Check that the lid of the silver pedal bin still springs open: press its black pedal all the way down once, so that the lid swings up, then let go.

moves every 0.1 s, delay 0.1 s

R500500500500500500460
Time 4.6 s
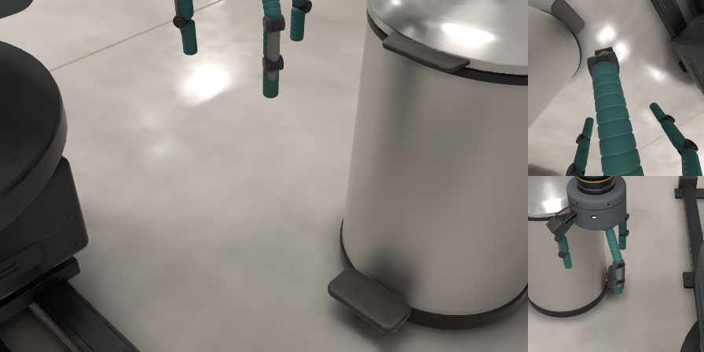C540 R497585401501600500430501429128e468468373

R500503493501500499460
R499509482503500497460
R500515469506500495460
R502521459508499493460
R506524457509499492460
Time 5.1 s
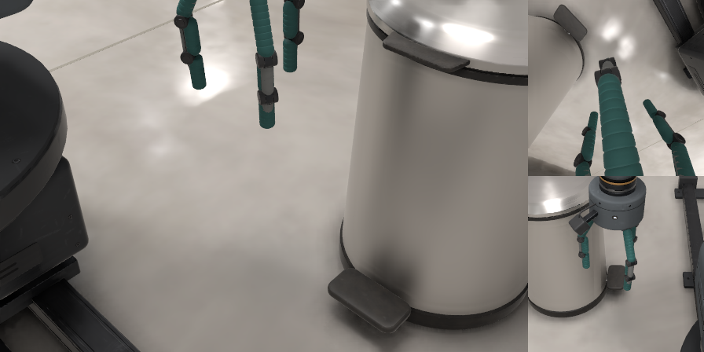C540 R498591389508599508431511429096e466469364

R509525460508500493460
R512524463507500493460
R514525465507499493460
R517527467508499493460e479543465
R522530468509499492460e483548466
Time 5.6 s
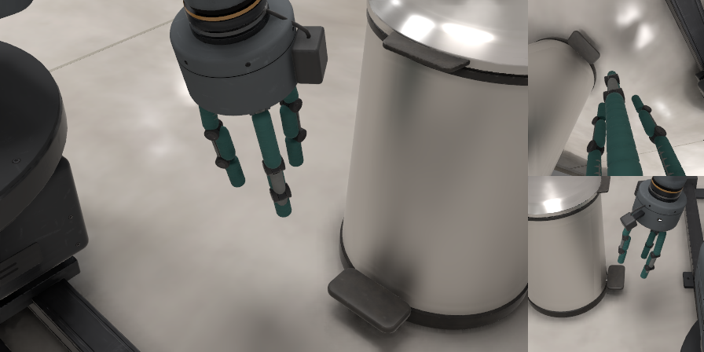C540 R504605368520596521434529431051e459485345

R526531468510500491460e485554467
R527530471510500491460
R526526476508499492467
R521522482506500494500
R516514488505500495500
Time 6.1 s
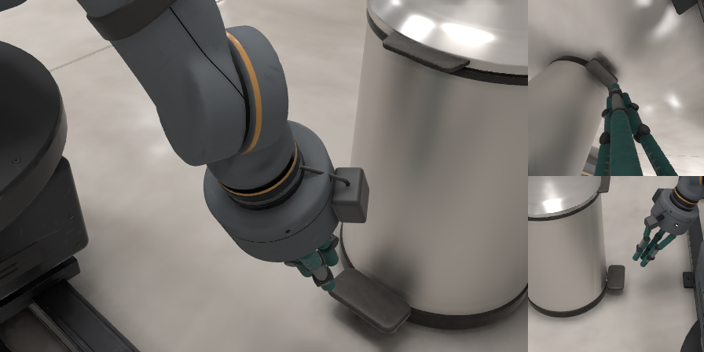C540 R517620354532589534439547436006e456510330

R509508494
R504502498501500498500
hold
hold
R509506511
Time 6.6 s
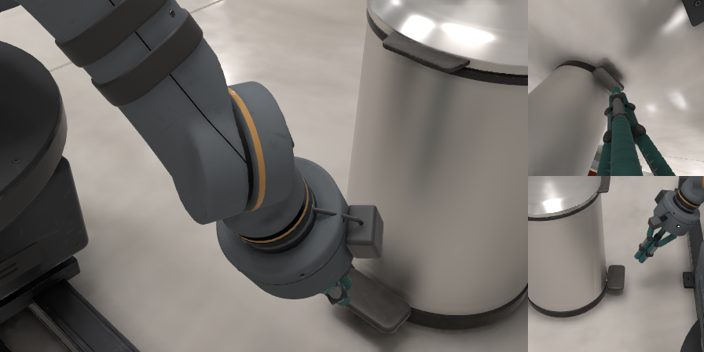C540 R519622352534587536441550437002e455514328

R518513521
R522519526
R522521524
R515521518
R508518510
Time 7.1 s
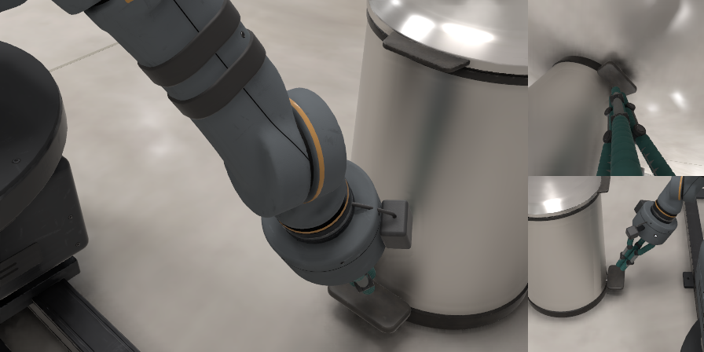C540 R529632364533587537441550436002e465524334

R504513503
R501510500
R500508500
R500507500
R500508500
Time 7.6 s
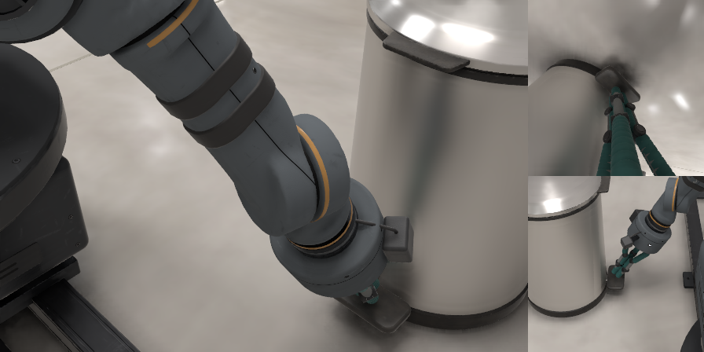C540 R530638365534587536441550437002e465530334

R500508500
R500510500
R499514500
R499516500
R499517500
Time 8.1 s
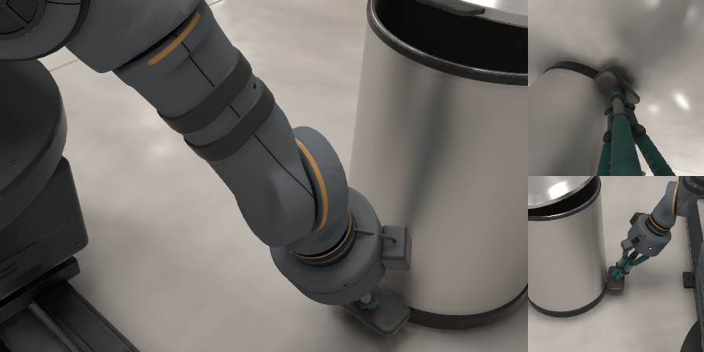C540 R530640364535586537441551437002e465533334

R499517500
R499516500
R499515500
R499514500
hold
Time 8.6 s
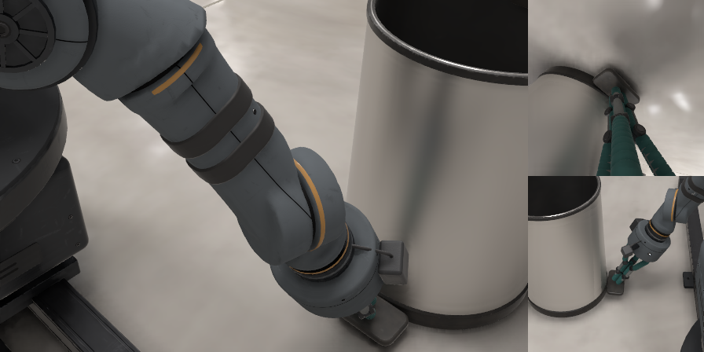C540 R530645365535586537441551437002e465538334

R499507499
hold
hold
R499496499
R499486499
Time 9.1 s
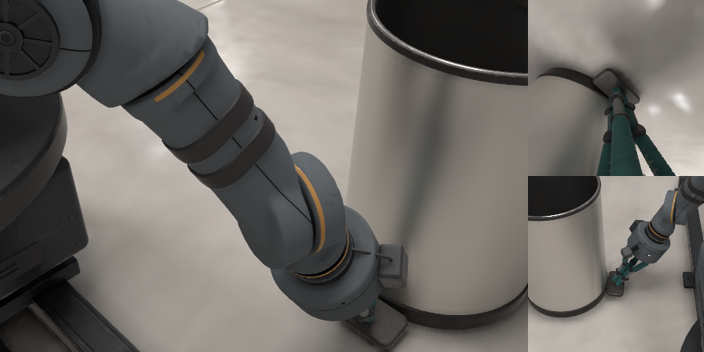C540 R530645364535586536441550437002e465537334

R500475501
R499471500
R495472496
R492477492
R494487494
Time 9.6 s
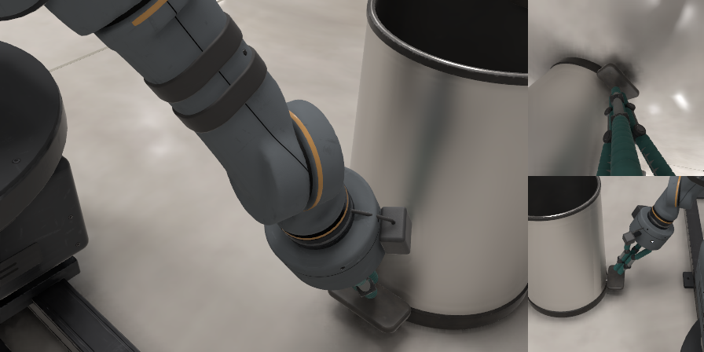C540 R528631362535586536441550437002e463524333

hold
hold
hold
R495493495500500500540
R490484490500500500540
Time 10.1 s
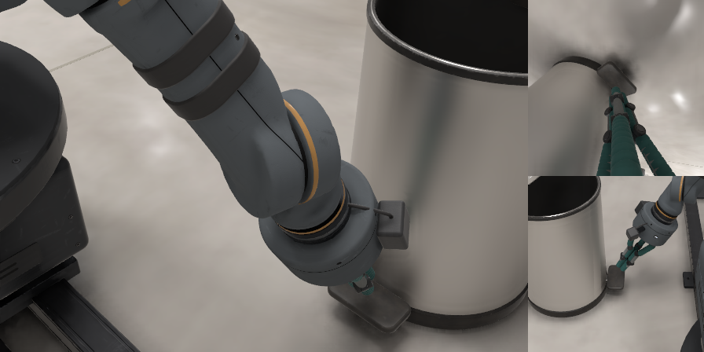C540 R527629361534587536441550437003e462521333

R486475484500500500540
R482470482500500500540
R481467480500500500540
R481468480501500501540
R483472481501499501540
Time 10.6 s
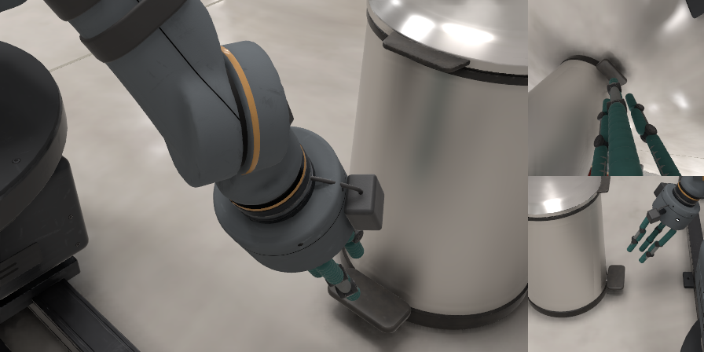C540 R518613351535586536441550437044e452506328

R485475484500499501540
R488481488500500501540
R491487492500500501540
R495494496500499501540
R499498499500499501540
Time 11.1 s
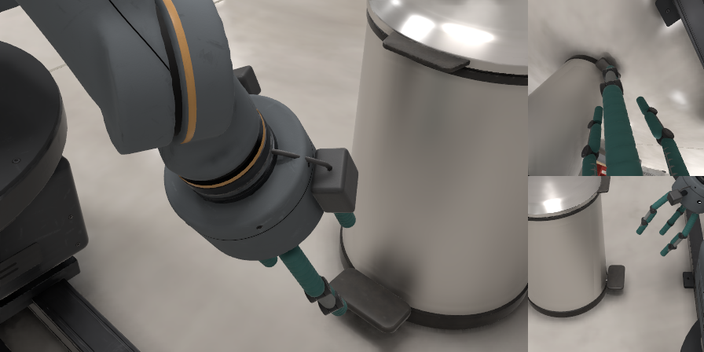C540 R512604345535587536441550437088e447497325

R500500500500500500540
hold
hold
hold
hold
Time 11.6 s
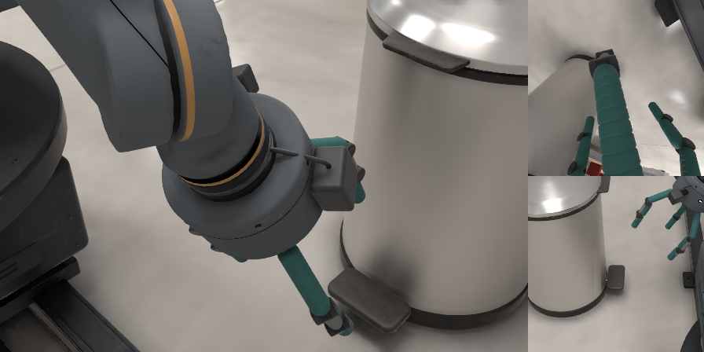C540 R512604345535587536441550437128e447497325

hold
hold
hold
hold
hold
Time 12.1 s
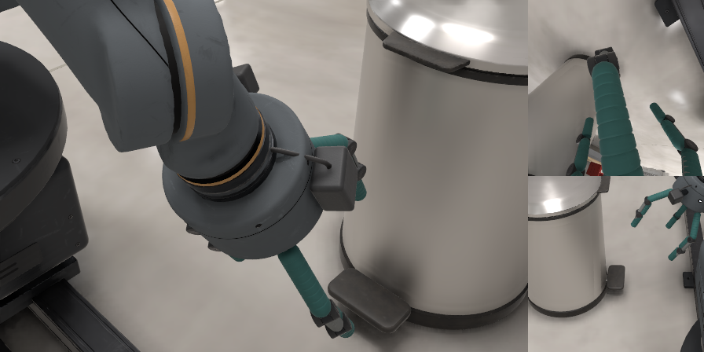C540 R512604345535587536441550437128e447497325

hold
hold
